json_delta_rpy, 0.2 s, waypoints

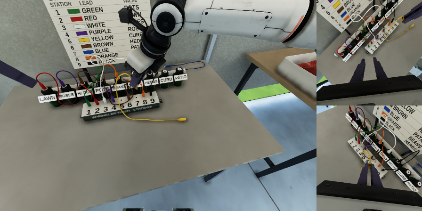R 509 83 196, 28 40 -87, 83 -55 2, 11. L 428 367 270, 31 -15 -94, -43 -90 0, 32. Base. Head 0 50. Camera 147 0 495, 64 0 -76, 0 -100 0

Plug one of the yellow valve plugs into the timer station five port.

{"right": {"position": {"x": 2.9, "y": 32.7, "z": -4.0}, "rotation": {"roll": 7.6, "pitch": -4.7, "yaw": -12.3}, "grip": 0.00}, "left": {"position": {"x": 0.0, "y": 0.2, "z": 0.1}, "rotation": {"roll": -0.4, "pitch": -0.1, "yaw": -0.2}}, "head": {"pan": 0.1, "tilt": -0.1}}
